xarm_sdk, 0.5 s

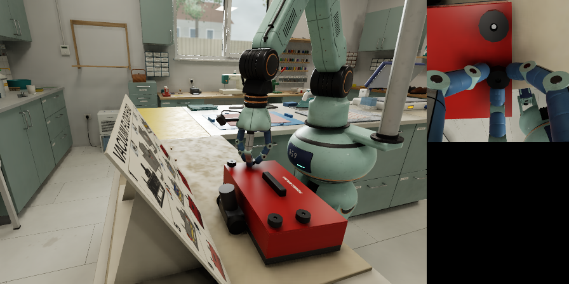R 406 188 102, 0 0 -100, -62 -79 0, 21, tips 0 -19 146, 16 9 146, -16 8 147. Base. Camera 690 705 353, -30 -90 -33, -95 31 2
arm.set_servo_cartesian([405.9, 187.8, 102.3, -179.9, 0.1, -38.3])
arm.set_gripper_position(126)
arm.move_thumb(0.0, -19.0, 146.4)
arm.move_index(16.2, 9.4, 146.4)
arm.move_middle(-15.9, 8.4, 146.8)
base.move(0.0, 0.0, 0.0)

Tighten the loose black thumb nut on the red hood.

arm.set_servo_cartesian([406.4, 187.2, 102.3, -179.9, 0.1, -47.0])
arm.set_gripper_position(131)
arm.move_thumb(0.0, -20.0, 146.3)
arm.move_index(17.3, 9.4, 146.1)
arm.move_middle(-17.0, 9.5, 146.8)
base.move(0.0, 0.1, 0.0)
